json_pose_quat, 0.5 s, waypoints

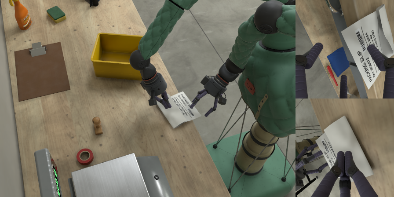R 537 -80 59, -35 36 -87, 94 19 -30, 2. L 400 -70 -13, 68 17 -71, 69 17 70, 87. Camera 860 617 1149, -19 -56 -81, -95 33 0
{"right": {"position": [0.537, -0.080, 0.059], "rotation": [0.257, -0.638, -0.726, -0.019], "gripper": 0.002}, "left": {"position": [0.400, -0.070, -0.013], "rotation": [0.234, 0.571, 0.727, 0.301], "gripper": 0.087}}

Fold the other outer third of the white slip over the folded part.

{"right": {"position": [0.544, -0.081, 0.016], "rotation": [0.457, -0.545, -0.700, -0.061], "gripper": 0.000}, "left": {"position": [0.447, -0.092, 0.010], "rotation": [0.246, 0.587, 0.713, 0.295]}}
